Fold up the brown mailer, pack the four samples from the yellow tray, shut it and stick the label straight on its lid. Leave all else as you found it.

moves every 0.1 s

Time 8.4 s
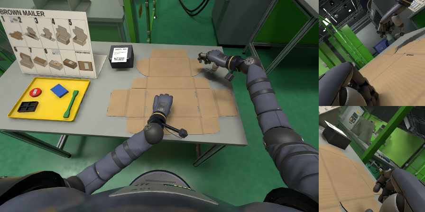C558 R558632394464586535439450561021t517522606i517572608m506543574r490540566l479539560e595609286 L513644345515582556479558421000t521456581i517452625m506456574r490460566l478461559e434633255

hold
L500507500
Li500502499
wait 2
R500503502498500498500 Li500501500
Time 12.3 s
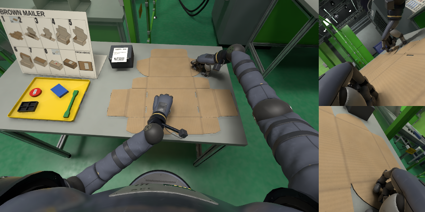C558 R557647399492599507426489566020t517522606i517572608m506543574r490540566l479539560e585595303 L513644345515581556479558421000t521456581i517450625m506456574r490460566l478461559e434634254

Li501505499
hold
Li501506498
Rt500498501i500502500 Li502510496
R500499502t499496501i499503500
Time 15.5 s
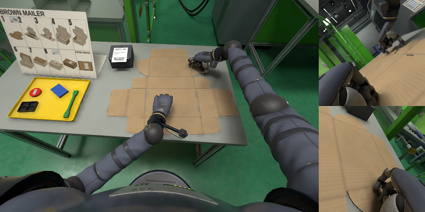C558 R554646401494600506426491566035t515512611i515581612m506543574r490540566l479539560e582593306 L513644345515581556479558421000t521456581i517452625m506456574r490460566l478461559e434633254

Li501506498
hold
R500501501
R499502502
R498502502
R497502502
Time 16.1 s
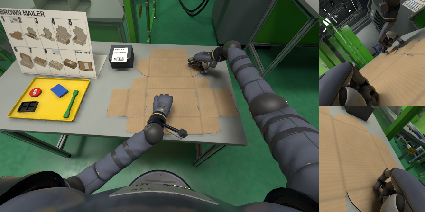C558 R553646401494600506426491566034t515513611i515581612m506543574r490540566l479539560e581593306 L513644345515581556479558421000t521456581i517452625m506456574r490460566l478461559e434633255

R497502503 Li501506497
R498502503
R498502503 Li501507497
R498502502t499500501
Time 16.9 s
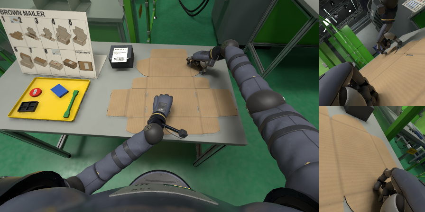C558 R552646403494600506426491566036t515511611i515581612m506543574r490540566l479539560e579591308 L513644345515581556479558421000t521456581i517451625m506456574r490460566l478461559e434634255

R497502503 Li501509497
R496502504 L500507501i501507497
R496502504t500502500
R496502503 Li501508497
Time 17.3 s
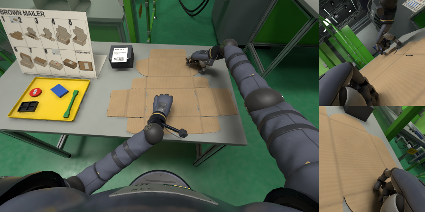C558 R551646404494600506426492566036t515511611i515581612m506543574r490540566l479539560e578590309 L513644345515581556479558421000t521456581i517451625m506456574r490460566l478461559e434634255

R497502503t500503500 Li501507497
R497502503
R497502503 Li501508497
Li501508497
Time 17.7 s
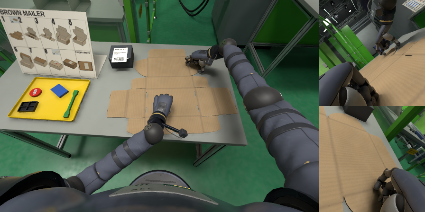C558 R550646404494600506426491566035t515512611i515581612m506543574r490540566l479539560e576589310 L513644345515581556479558421000t521456580i517453624m506456574r490460566l478461559e434634255

hold
Li501506498
hold
R499501502t501503499
R499500502
R498498502
R498497501
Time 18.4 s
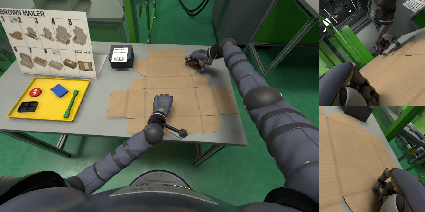C558 R550645404494600506426491566034t515513611i515581612m506543574r490540566l479539560e576589310 L513644345515581556479558421000t521456581i517453624m506456574r490460566l478461559e434633254

R498496501 L499508500
R498497502
R498497503t500502500
R499498502t500501500 L499507500
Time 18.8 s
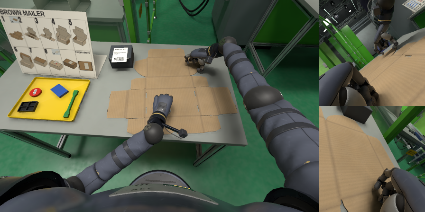C558 R549643405493600506426491566033t515514610i515581612m506543574r490540566l479539560e576589310 L513644345515581556479558421000t521456581i517453624m506456574r490460566l478461559e434634254

R500498501t500499500 Li501506498
R500498501t500498500
R499497501
R499497501
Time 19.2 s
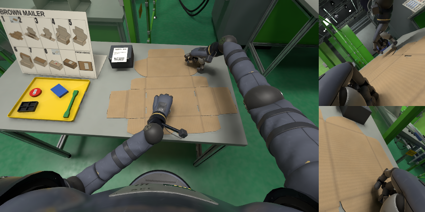C558 R548642405493600506426491566034t515513611i515581612m506543574r490540566l479539560e576588310 L513644345515581556479558421000t521456581i517452624m506456574r490460566l478461559e434633254

hold
R500500501
Li501505498
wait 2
L500509500
L500511500
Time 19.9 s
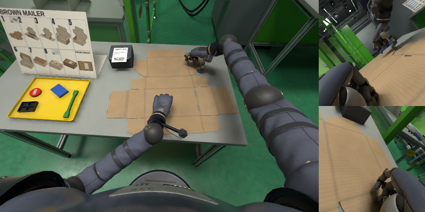C558 R549642405494600506426491566034t515513611i515581612m506543574r490540566l479539560e577588310 L513644345515581556479558421000t521456580i517453624m506456574r490460566l478461559e434634254

L500513500i500505498
L500514500i500505498
L499515501i500504498
L499516501i500504498
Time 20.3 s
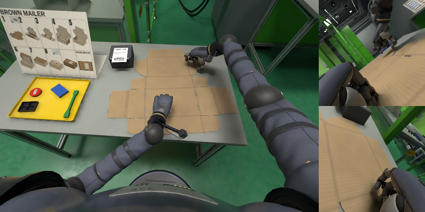C558 R549642405494600506426491566034t515513611i515581612m506543574r490540566l479539560e577588311 L513644345516581557479559422000t521456580i517452624m506456574r490460566l478461559e434634254

Li500503498
hold
Li500503498
Li500502499
hold
Li500501499
hold
R501502502 L500516502
R503503500499499500500 Li500501499
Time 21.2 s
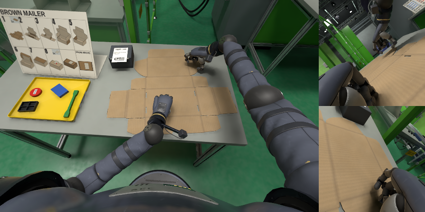C558 R549642405494600506426491566034t515513611i515581612m506543574r490540566l479539560e577588311 L513644345516581557479559422000t521456581i517451625m506456574r490460566l478461559e434634254

R504504498t500502500i500498500 Li499501499
R505505496499498499500t500505499i500495499m500500498r500500498l500500498 Li499500499
R505508496499498499500t500502500i500498500m500500499r500500499l501500500
R503511499499498500500t500505499i501495499m500500498r500500498l500500498 L499516502
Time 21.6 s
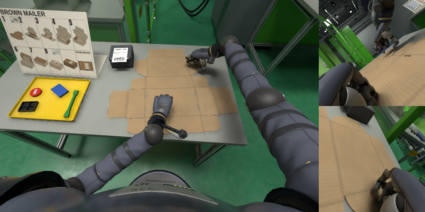C558 R550643403495600505424492564029t515516610i515577611m506543573r490540565l479539559e578590310 L513644345516581557479559422000t521456581i517450625m506456574r490460566l478461559e434634254

R501511501t500509499i501492498m500500497r500500497l501500497 Li499500499
R500508502t501510498i502490497l501500497 Li499500499
R501506501i501494498m500500497r500500497l501501497
Rt500493498i499508498m500500503r500500502l500500503
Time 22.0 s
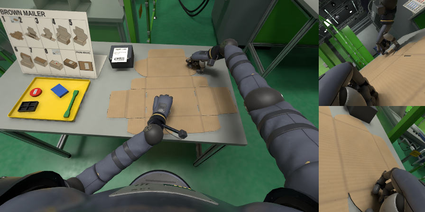C558 R551646402494600505423492564016t516525609i517569609m506543570r490540562l479539556e577590310 L513644345516581557479559422000t521456581i517450625m506456574r490460566l478461559e434634254

R501503502t500490500i499511501m500500504r500500502 Li499500499
hold
Rr500500502 Li499500499
Ri500501500 L500517503i499499500
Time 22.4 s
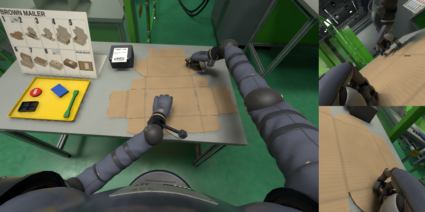C558 R551646402494600505423492564031t516515608i516579610m506543574r490540564l479539559e577590310 L513644345516581557479559422000t521456581i517450625m506456574r490460566l478461559e434634254

hold
R501503504
R501504504
hold
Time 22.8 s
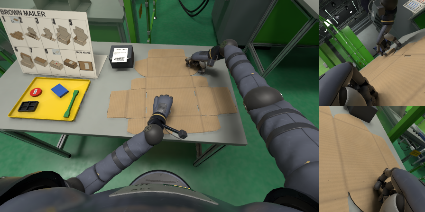C558 R551646403494600505423492564031t516515608i516580609m506543574r490540566l479539559e577589311 L513644345516581557479559422000t521456581i517449625m506456574r490460566l478461559e434634254

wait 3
R501504502
hold
R501504503
R500504503
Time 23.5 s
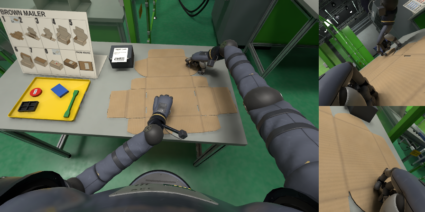C558 R551647403494600505423492564031t516515608i516580609m506543574r490540566l479539559e577589311 L513644345516581557479559422000t521456581i517449625m506456574r490460566l478461559e434634254

R500505502t499499500
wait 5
Rt500499501
hold
hold
hold
R500504503t500498501
R500504504
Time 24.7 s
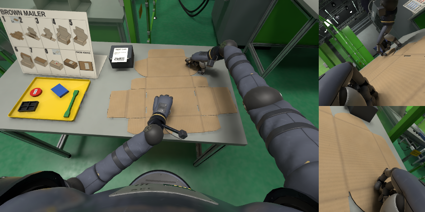C558 R551647403494600505423493564032t516515608i516580609m506543574r490540566l479539559e576589311 L513644345516581557479559422000t521456581i517449625m506456574r490460566l478461559e434634254

R499504504
R499505504
R499505503
R499505503
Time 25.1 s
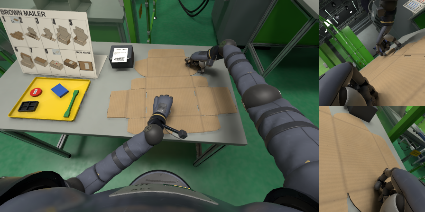C558 R550647404494600505423493564033t516513608i516580609m506543574r490540566l479539559e575588312 L513644345516581557479559422000t521456581i517449625m506456574r490460566l478461559e434634254

R499505503t500501501 Li500500499
R499505503
R499505503t500501500
R498505503
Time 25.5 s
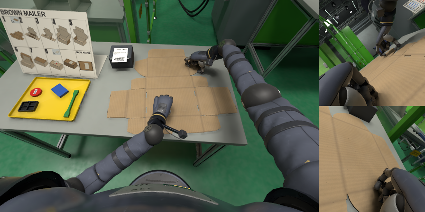C558 R550647404494600505423493564033t515514609i516580609m506543574r490540566l479539559e574587312 L513644345516581557479559422000t521456581i517449625m506456574r490460566l478461559e434634254

R498505504
R498505504t500501500
R497505504 Li500501499
R497505504
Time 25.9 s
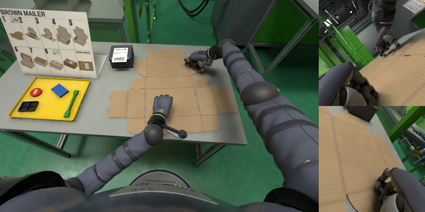C558 R549647405495600505423493564033t516514608i516580609m506543574r490540566l479539559e573586313 L513644345516581557479559422000t521456581i517449625m506456574r490460566l478461559e434634255

R497504504
R497504504
R497505504
R496505503 Li500502499
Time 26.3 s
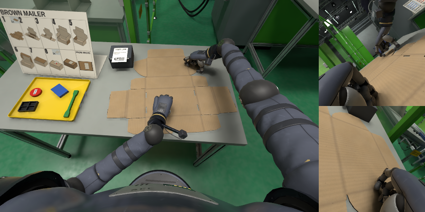C558 R549647405495600505423493564032t515514608i516580609m506543574r490540566l479539559e572585314 L513644345516581557479559422000t521456581i517448626m506456574r490460566l478461559e434634255

R496505503t500502500
hold
R500503502
R500504502 Li500504498
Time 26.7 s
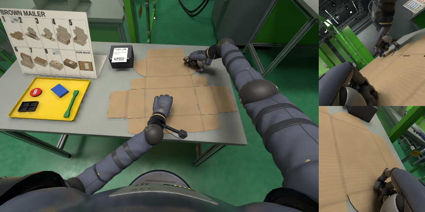C558 R549647405495600505423493564032t515514608i516580609m506543574r490540566l479539559e572585314 L513644345516581557479559422000t521456581i516448626m506456574r490460566l478461559e434634254

Rt501501500 L499517502
hold
Rt501501501
hold
Li501505498
R498504502
R498503502t502501500
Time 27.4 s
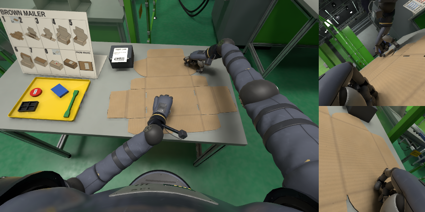C558 R549647405494600505423493564032t515514609i516580609m506543574r490540566l479539559e572585313 L513644345516580557479559422000t521456581i516448626m506456574r490460566l478461559e434634254

Li501506498
R499503502
R498502503
R498501503 Li501506497
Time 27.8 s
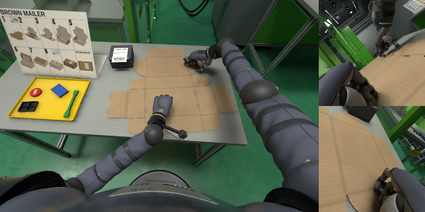C558 R548646405494600505423493564032t516514609i516580609m506543574r490540566l479539559e572585313 L513644345516580557479559422000t521456581i517448626m506456574r490460566l478461559e434634254

hold
R498500503 Li501507497
Rt501502499
R498500503
R498499503t500503499 Li501507497
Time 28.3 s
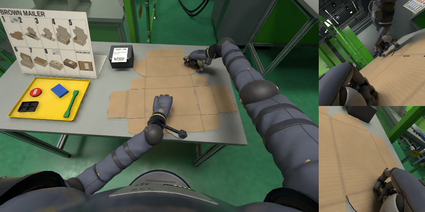C558 R548646405494600505423493564033t516514609i516580609m506543574r490540566l479539559e572585313 L513644345516580557480559422000t521456581i517448626m506456574r490460566l478461559e434634254

Li501507497
Li501507497
R498501502 Li501507497
Rt500503499
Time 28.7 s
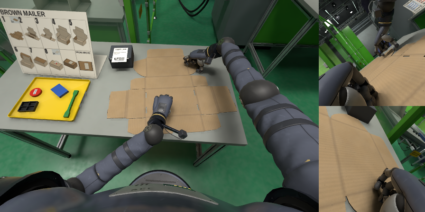C558 R548645405494600505423493564033t516514609i516580609m506543574r490540566l479539559e572586313 L513644345516580557480559422000t521456581i517448625m506456574r490460566l478461559e434634254

hold
R498500503t500503499
R498499503t500503498 Li501508497
R498497503
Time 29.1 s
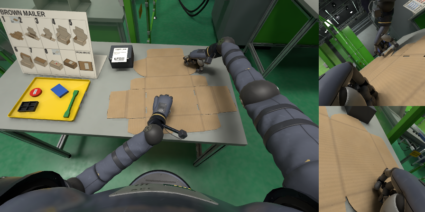C558 R548645405494600505423493564032t516514608i516580609m506543574r490540566l479539559e573586313 L513644345516580557480559422000t521456581i517449625m506456574r490460566l478461559e434634254

R498497503
R497497503
R497496503
R497496503
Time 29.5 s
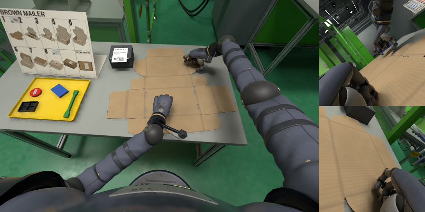C558 R548643405494600505423492564030t516516607i516580609m506543574r490540566l479539559e573586313 L513644345516580557480559422000t521456581i517449625m506456574r490460566l478461559e434634254

R497497503 Li501508497
R498499502t500499501
R499498502t500498502
R499499502t500498501
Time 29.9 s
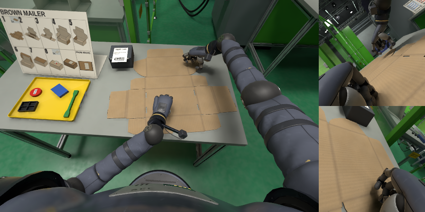C558 R547641405494600505423492564031t516515608i516580609m506543574r490540566l479539559e574586313 L513644345516580557480559422000t521456581i517449625m506456574r490460566l478461559e434634254

R498499502
R498499502 Li501509496
R499499501
R499499501
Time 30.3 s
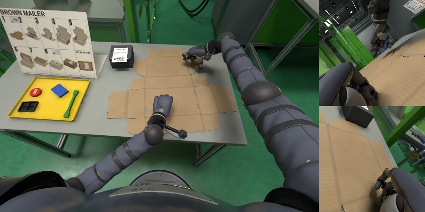C558 R546640405494600505423492564032t516515608i516580609m506543574r490540566l479539559e574586312 L513644345516580557480559422000t521456581i517449625m506456574r490460566l478461559e434634254

R499499502
R499499502
R498499502
R498499501
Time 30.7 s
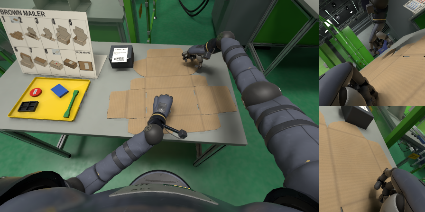C558 R545639405494600505423492564032t516515608i516580609m506543574r490540566l479539559e574586312 L513644345516580557480559422000t521456581i517449625m506456574r490460566l478461559e434634254

R498499501
R498499502
R498499503
R497499502
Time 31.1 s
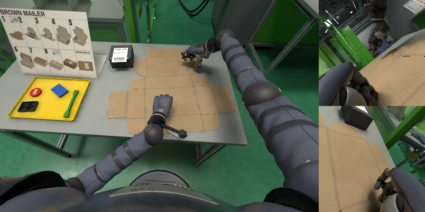C558 R544637405494600505423493564032t516515608i516580609m506543574r490540566l479539559e574586312 L513644345516580557480559422000t521456581i517449625m506456574r490460566l478461559e434634254

Li502509496
hold
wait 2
Rt508505503i499505502m500500504r500500501
Rt534522503i500526505m499505524r500497510l500500502
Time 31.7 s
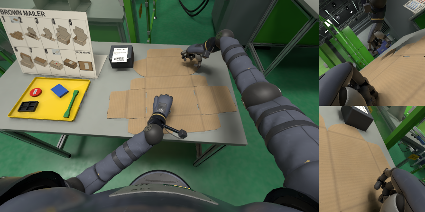C558 R544637405494600505423492564031t517515609i516580610m506543575r490540566l479539559e575587312 L513644345516580557480560422000t521456581i517449625m506456574r490460566l478461559e434634254

Rt551543493i503546500m497543550r497518543l498503522
Rt546560477i508550491m498596534r491566552l490533544 Li501508496
Rt517565465i510538483m499603503r492601524l482574530
Rt493552468i508517489m501571478r495585495l483580504
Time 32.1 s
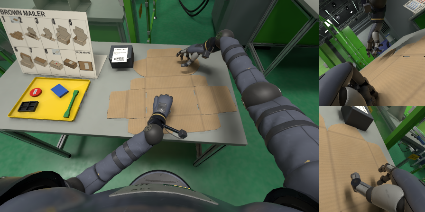C558 R544637405494600505423492564043t573573592i522635605m503627622r483596622l473568603e575587312 L513644345516580557480560422000t521456581i517449625m506456574r490460566l478461559e434634254

Rt485530482i505507493l488554483
Rt488513493i502504496m501507493l497520485
Rt492504499i501503497r500507493
Rt496501501r500506494
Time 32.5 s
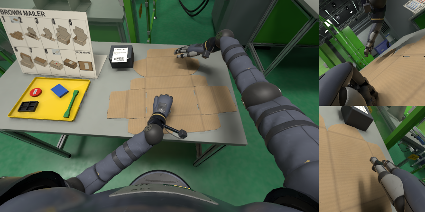C558 R544637405494600505423492564030t558603574i527643597m504653602r483640602l460622586e575587312 L513644345516580557480560422000t521456581i517449625m506456574r490460566l478461559e434634254

Rt498501500
hold
hold
R502506501499499499500t499500500
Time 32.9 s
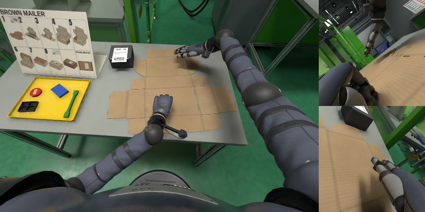C558 R544637405494600505423492564029t556604574i527643597m505653602r483645598l460623585e575587312 L513644345516580557480559422000t521456581i517449625m506456574r490460566l478461559e434634254

R503511499t501500500
R504516497499498499500t500500501
R506520496499498499500
R505521495499498499500
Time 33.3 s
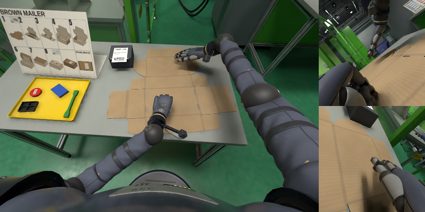C558 R545643403496600503422495562030t557603574i527643597m505653602r483645598l460623585e574588312 L513644345516580557480559422000t521456581i517449625m506456574r490460566l478461559e434634254

R504521495499498499500
R504517497499498499500
R503513499
R502507501499499500500
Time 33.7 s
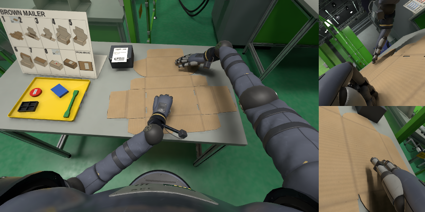C558 R547650401497600503420496560030t557603575i527643597m505653602r483645598l460623585e573589311 L513644345516580557480559422000t521456581i517449625m506456574r490460566l478461559e434634254

R501504501t500501500
Rt498501500m500499501
Rt499500500m500499501
L499517501
